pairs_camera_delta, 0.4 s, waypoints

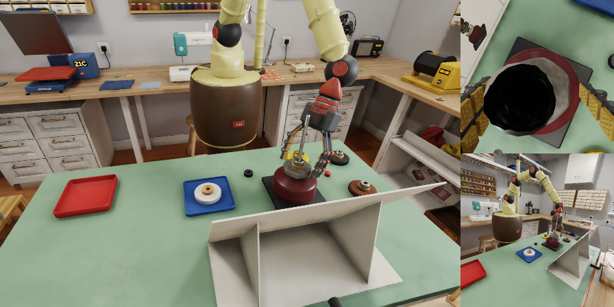R 206 33 715, -31 90 32, -63 -45 63, 103. Base. Camera 547, 0 -82 -57

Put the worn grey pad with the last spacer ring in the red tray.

position x=+0 y=+0 z=+0 rotation rx=+0.1 ry=+0.2 rz=-0.5 grip=-30 | base forward=+0 left=+0 turn_left=+0.0
